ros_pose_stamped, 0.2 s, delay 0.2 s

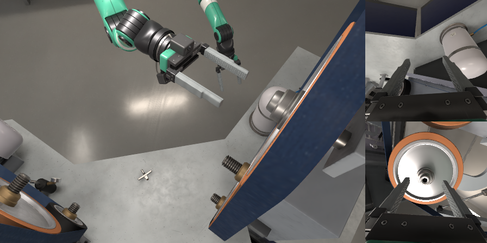R 642 -67 1591, 89 46 1, -45 87 -19, 80. L 330 200 984, 48 0 -88, 0 100 0, 80. Base. Camera 854 -245 2008, -40 15 -91, 41 91 -3
right_pose: {position: {x: 0.6418, y: -0.0669, z: 1.5911}, orientation: {x: -0.230, y: 0.664, z: 0.101, w: 0.705}}
right_gripper: {position: 0.0800}
left_pose: {position: {x: 0.3295, y: 0.1996, z: 0.9839}, orientation: {x: 0.000, y: 0.969, z: 0.000, w: 0.248}}
left_gripper: {position: 0.0800}
base: {forward: 0.0000, left: 0.0000, turn_left: 0.000}

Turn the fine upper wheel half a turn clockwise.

right_pose: {position: {x: 0.6415, y: -0.0651, z: 1.6036}, orientation: {x: -0.233, y: 0.654, z: 0.100, w: 0.712}}
base: {forward: 0.0000, left: 0.0002, turn_left: 0.000}
